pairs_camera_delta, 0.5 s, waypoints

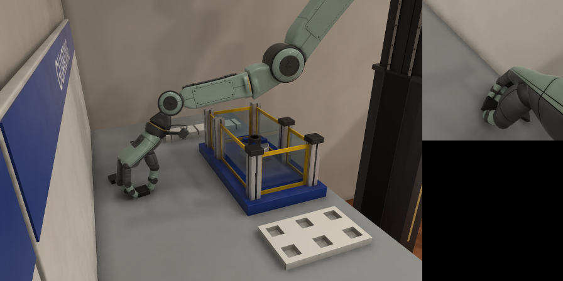R -203 139 967, 3 91 40, -86 23 -46, 31, tips 20 29 149, 28 80 150, 5 80 150, -16 73 145. Base. Camera 532, -4 -91 -41

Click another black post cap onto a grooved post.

position x=+0 y=-25 z=-11 rotation rx=+0.1 ry=+0.0 rz=-0.1 grip=-15 thumb thumb_x=+2 thumb_y=+20 thumb_z=-5 index index_x=+0 index_y=-13 index_z=-3 middle middle_x=+0 middle_y=-8 middle_z=-2 ring ring_x=+0 ring_y=+0 ring_z=+0 | base forward=+0 left=+0 turn_left=+0.0
